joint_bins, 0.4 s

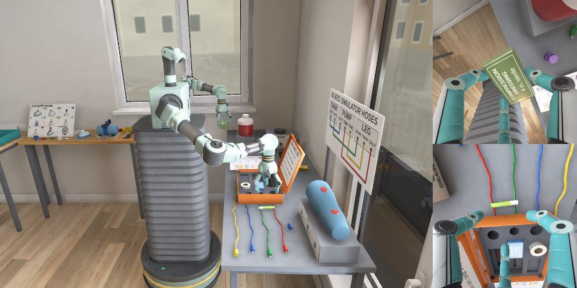R joints 59 46 -65 86 -146 110 34, 527 -323 111, 0 0 -100, -83 56 0, 84, tips 0 -50 147, 43 25 147, -43 25 147. L joints 78 97 -90 124 -124 96 3, 285 487 205, 0 0 -100, 100 9 0, 66, tips 0 47 147, 32 -20 146, -32 -21 146. Torso joints 445. Base. Camera 360 -1591 828, -6 93 -35, 100 5 -3

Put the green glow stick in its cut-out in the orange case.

125 129 130 123 128 125 182 151 128 128 128 128 128 128 128 128 128 128 128 128 128 128 128 128 92 128 128 128 128 128 128 128 128 128 128 128 128 128
